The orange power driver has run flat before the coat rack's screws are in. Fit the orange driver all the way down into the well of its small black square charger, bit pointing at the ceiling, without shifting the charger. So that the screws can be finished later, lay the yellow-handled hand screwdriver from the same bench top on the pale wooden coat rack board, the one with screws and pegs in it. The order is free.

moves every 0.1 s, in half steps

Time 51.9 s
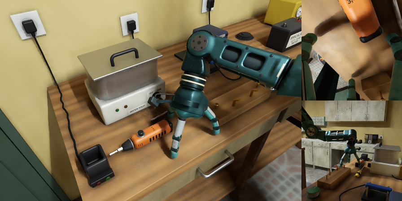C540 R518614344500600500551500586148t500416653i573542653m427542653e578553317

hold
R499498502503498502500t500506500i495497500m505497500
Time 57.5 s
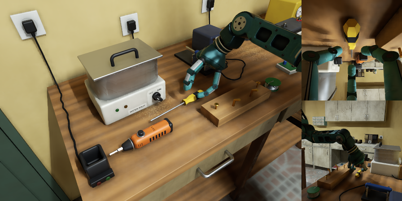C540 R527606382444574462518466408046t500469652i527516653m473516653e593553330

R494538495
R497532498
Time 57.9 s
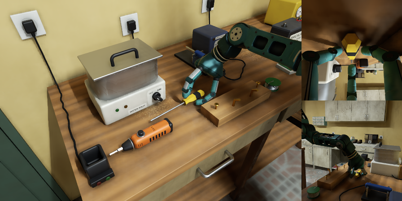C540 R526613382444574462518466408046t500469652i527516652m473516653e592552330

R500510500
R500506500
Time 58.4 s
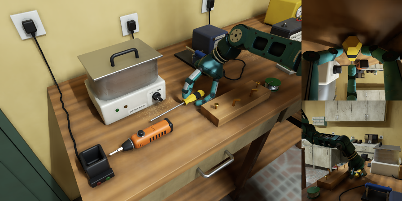C540 R526614382444574463518467407045t500470652i527515652m473516653e592552330

Rt500507500i493496500m507496500
Rt500511500i490494500m510494500
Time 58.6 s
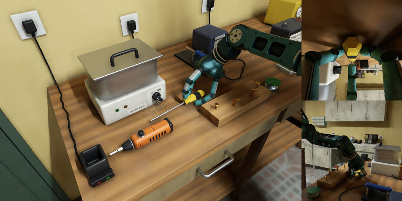C540 R526614382444574462518467407036t500475652i523513653m477513653e592552330

Rt500511500i490494500m511494500
Rt500506501i495497500
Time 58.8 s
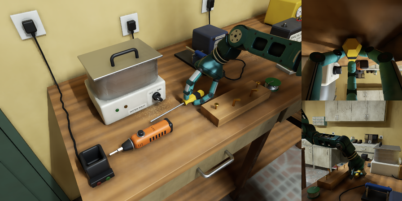C540 R526614382444574462518467408027t500478653i520512654m483510653e592552330

Rt500502498i494497497m503498498
Rt500507495i489493493m505497495
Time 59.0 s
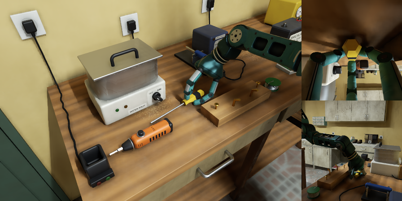C540 R526614382444574462518466408026t500478653i520512653m484509652e592552330

Rt500510494i485491491m508495494
Rt500509496i489493494m505497497
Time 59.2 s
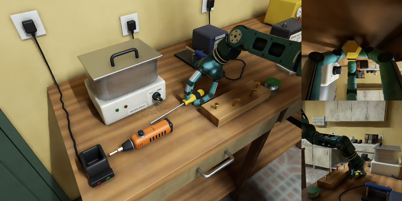C540 R526614382444574462518466408024t500478652i519511652m486508650e592552330

Rt500507497i492495496m501500500
Ri492494496
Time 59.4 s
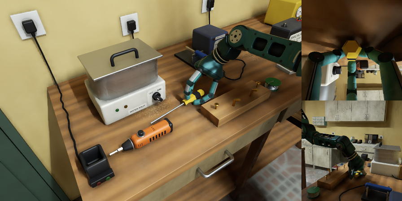C540 R526614382444574462518466408024t500478652i519511652m485508650e592552330

Ri492494496
Ri492494496
R500498500i492493496
R500494500i492493496
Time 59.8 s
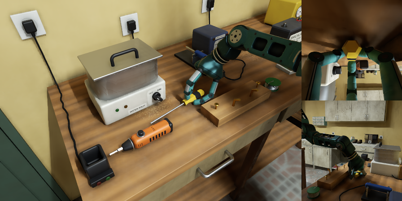C540 R526614382444574462518466408024t500478652i519511652m485508650e592552330

R500486500i492493496m500499500
R500474500i492493496
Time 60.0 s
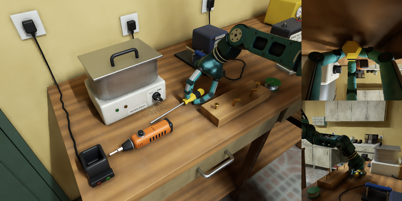C540 R526613382444574462518466408025t500478652i519511652m485509651e592553330

R501464498i492492496
R506450499t500508496i491492495m501499499
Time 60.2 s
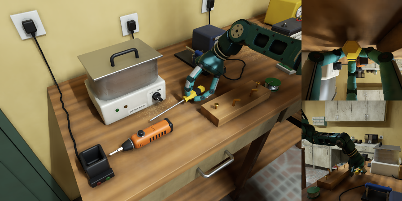C540 R526610382444574462518466408025t500478652i519511652m485509651e593553329

R514442501500502500500t500509496i490491494m502498499
R530442503t500510495i489490493m504497498
